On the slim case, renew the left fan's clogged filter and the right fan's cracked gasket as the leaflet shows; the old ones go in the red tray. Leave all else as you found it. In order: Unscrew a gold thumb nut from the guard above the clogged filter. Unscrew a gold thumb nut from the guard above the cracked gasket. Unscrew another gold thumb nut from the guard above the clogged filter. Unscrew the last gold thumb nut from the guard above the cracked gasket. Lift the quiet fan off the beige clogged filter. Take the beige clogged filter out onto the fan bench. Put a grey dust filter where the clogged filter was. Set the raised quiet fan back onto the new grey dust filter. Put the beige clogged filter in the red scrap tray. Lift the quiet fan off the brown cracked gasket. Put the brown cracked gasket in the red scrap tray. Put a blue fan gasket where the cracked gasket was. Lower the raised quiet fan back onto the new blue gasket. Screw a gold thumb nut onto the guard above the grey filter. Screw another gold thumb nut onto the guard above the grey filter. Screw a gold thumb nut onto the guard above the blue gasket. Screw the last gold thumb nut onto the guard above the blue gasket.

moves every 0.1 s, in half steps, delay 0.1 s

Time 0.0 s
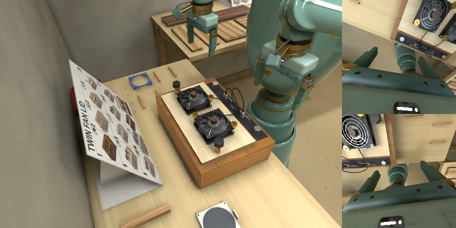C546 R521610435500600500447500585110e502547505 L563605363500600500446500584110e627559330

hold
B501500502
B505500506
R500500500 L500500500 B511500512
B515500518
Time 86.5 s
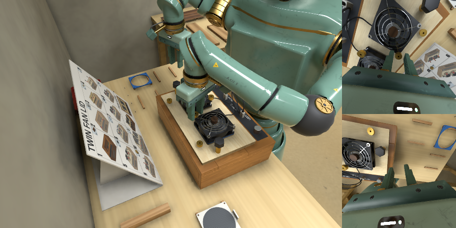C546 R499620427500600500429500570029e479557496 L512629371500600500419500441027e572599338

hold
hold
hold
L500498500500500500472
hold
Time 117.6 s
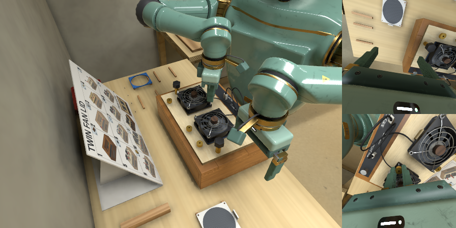C546 R526630390500600499492499400017e478582444 L543621326500600499460500592107e615566322

R503500503500390500500
R504500502500388500500
R505500503500390500500e505550485
R504500505500390500500
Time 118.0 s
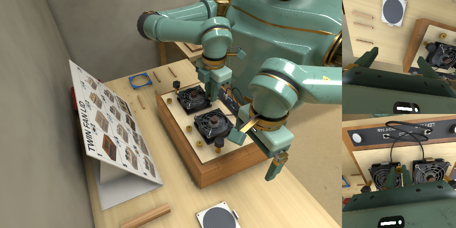C546 R526630390500600499569500428017e478593441 L543621326500600499460500592107e615566322

R504500505500390500500e502518496
R504500505500388500500e502500499
R504500505500388500500e500498500
R504500505501390502500e500498500
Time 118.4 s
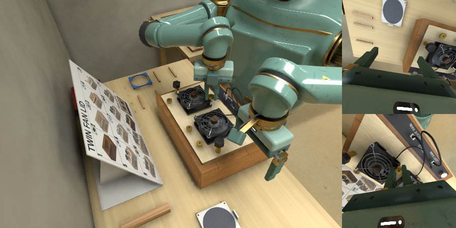C546 R526630390500600499600500504017e479595441 L543621326500600499460500592107e615566322

R504500505501390502500e500498500
R501500504501388502500e500498500
R501500504501414502500
R501500504501460502500
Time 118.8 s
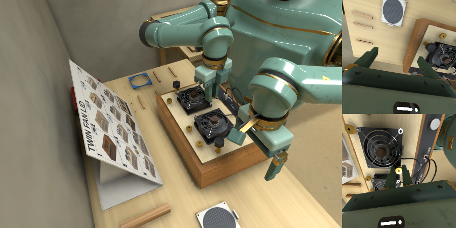C546 R526630390500600499565500576017e479596441 L543621326500600499460500592107e615566322

hold
R501500504500500500500
hold
hold
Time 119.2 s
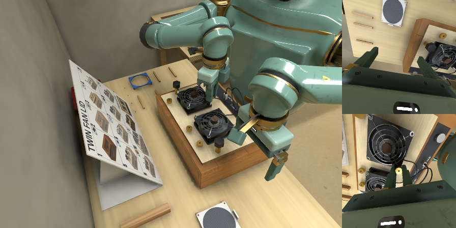C546 R526630390500600499557500582017e479597441 L543621326500600499460500592107e615566322

R501500504500500500514
R501500504500500500511
hold
hold
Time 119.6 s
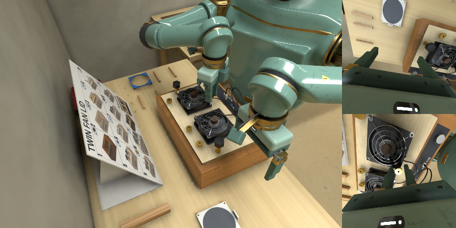C546 R526630391500600499557500582028e479597441 L543621326500600499460501592107e615566322

R503498500500526500500
R503498500502572499500
R501498502500602500500
R500498503500610500500
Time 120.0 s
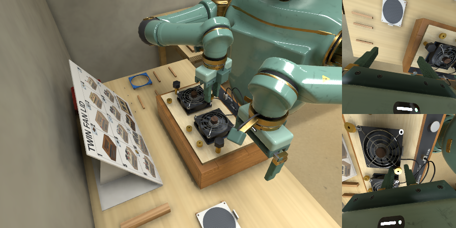C546 R527630391500600500588500548028e478590442 L543621326500600499460501592107e615566322

R500498503500610500500
R500498500500610500500
R500498500500610500500
R500498500500612500500
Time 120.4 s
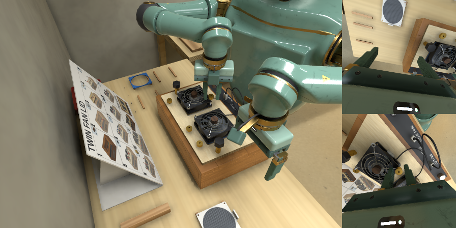C546 R527630391500600500594500467028e479579445 L543621326500600499460500592107e615566322

R500498500500612500500
R501500502499610498500
R501500502499610498500
R500498500500610500500
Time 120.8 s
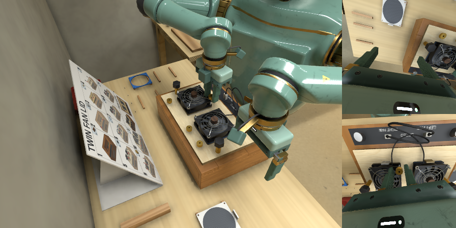C546 R527630391500600500537499407028e481568447 L543621326500600499460501592107e615566322

R500496500500610500500
R501498502500610500500
R501500502500610500500
R501498502500610500500
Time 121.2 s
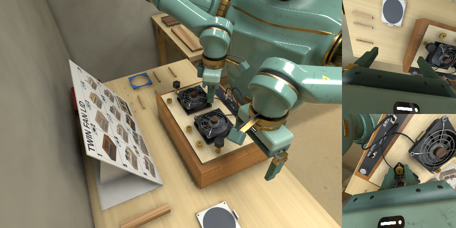C546 R526630391500600500455500411028e486557448 L543621326500600499460501592107e615566322

R501498502500610500500
R503500500500610500500
R503500500500610500500
R501498502500610500500e534462502
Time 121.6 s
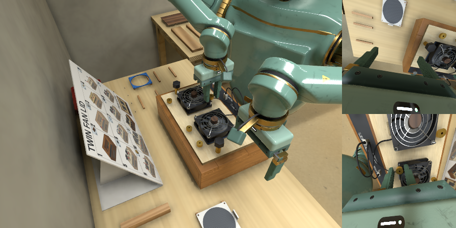C546 R527630391499600500403499474028e493547449 L543621326500600499460501592107e615566322

R498498501500610500500e515482502
R500498500499608498500e501498502
R500498500499610498500e500500503
R500498503500610500500e498500501
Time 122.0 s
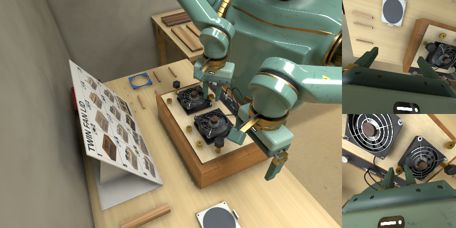C546 R526630391500600500416500555028e496545449 L543621326500600499460501592107e615566322

R501498502500612500500e498500501
R501498502500610500500e501498502
R501498502500586500500e500500500
R500498500500542500500
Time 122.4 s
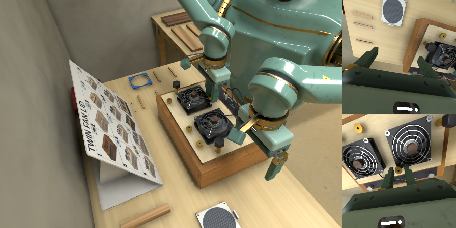C546 R527629391500600500479500598028e496544449 L543621326500600499460501592107e615566322

hold
R501500502
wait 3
R501498502
hold
hold
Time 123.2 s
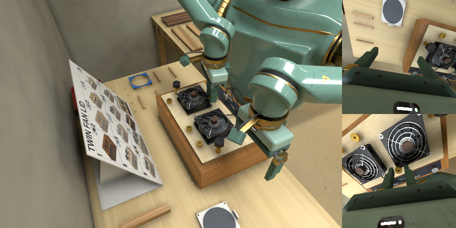C546 R527629391500600500483500599028e496544449 L543621326500600499460500592107e615566322

R501498502500500500472
hold
hold
hold
R500500503500492500500
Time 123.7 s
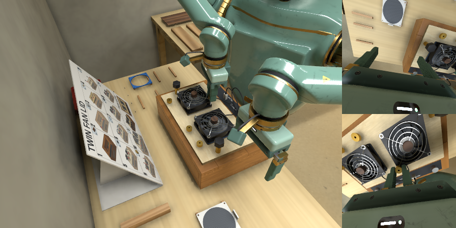C546 R527629391500600500483500599017e496544449 L543621326500600499460500592107e615566322

R500500503500452500500
R500498503500412500500
R500498503500394500500
R501498502500390500500
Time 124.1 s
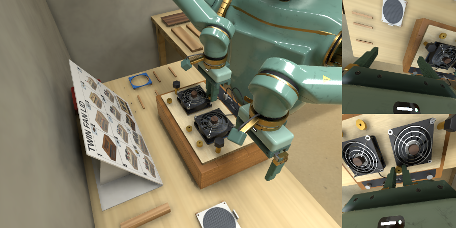C546 R527629391500600500441500581017e490551449 L543621326500600499460500592107e615566322

R501498502500390500500
R501498502500390500500
R503498500500390500500
R503500500500390500500
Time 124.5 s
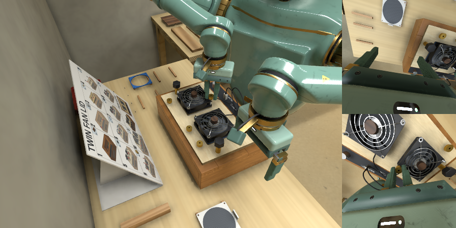C546 R526629391499600500400499510017e483562448 L543621326500600499460500592107e615566322

R504500502500390500500
R504500502500390500500
R504500502500390500500
R504500502502390499500
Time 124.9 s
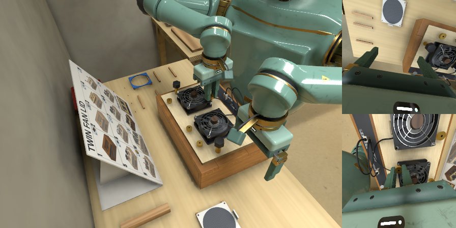C546 R526629391499600500426499432017e479573446 L542621326500600499460500592107e615566322

R507500502502390499500e491556487
R507500502500388500500
R508500503500388500500
R508500503500390500500
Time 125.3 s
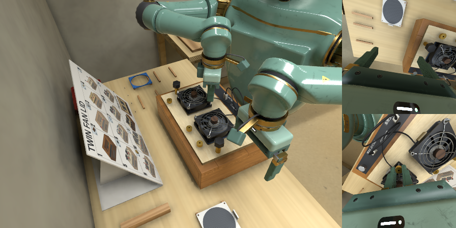C546 R526629390499600500502500400017e478584444 L542621326500600499460500592107e615566322

R508498503502390499500e501552486
R510498505502390499500e505554482
R508500506502390499500e504542489
R508500506502390499500e502518496
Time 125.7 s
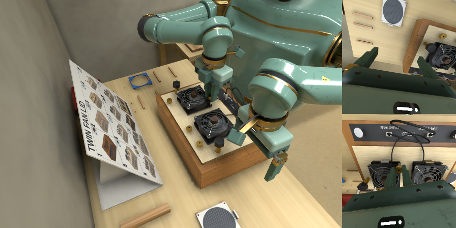C546 R526629390499600499576500435017e479594441 L542621326500600500460500592107e615566322

R507500505502390499500e502502499
R507498505502396499500e502500499
R505494506502434499500e500494500
R502490506e500486500
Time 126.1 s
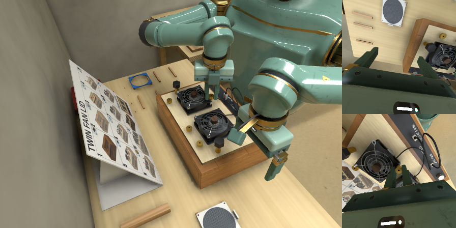C546 R526629390500600499600500506017e479594441 L543621326500600499460500592107e615566322

Re498484504
hold
hold
hold
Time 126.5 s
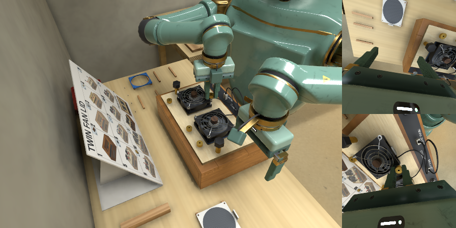C546 R526628390500600499599500510017e478593441 L543621326500600499460500592107e615566322

R504486505
R502474506503504500500
R486474499501528502500
R464482489500556500500
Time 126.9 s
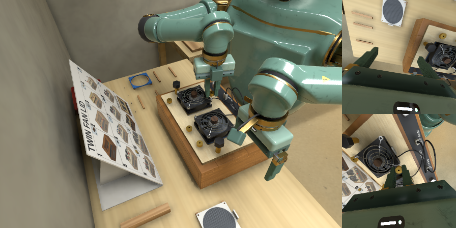C546 R526625391500600500600500506017e478588442 L543621326500600499460501592107e615566322

R440490483499576498500
R422496481500586500500
R416498480500590500500e488484529
R418502482498592501500e490490525
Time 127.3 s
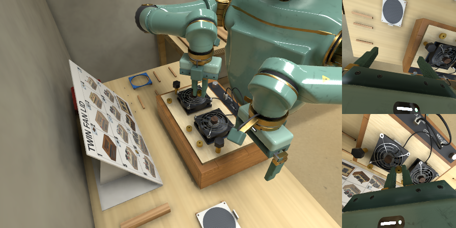C546 R512623387500600500586500450017e476583448 L543621326500600499460501592107e615566322

R437516486498586501500
R461532489498574501500
R482546495500546500500
R495554497500516500500
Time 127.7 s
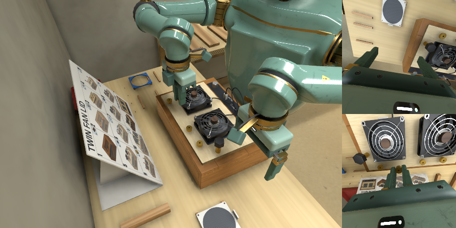C546 R500628383500600499542500409017e474584451 L543621326500600499460501592107e615566322

R502548499
R504536499
R503522500
R501510502
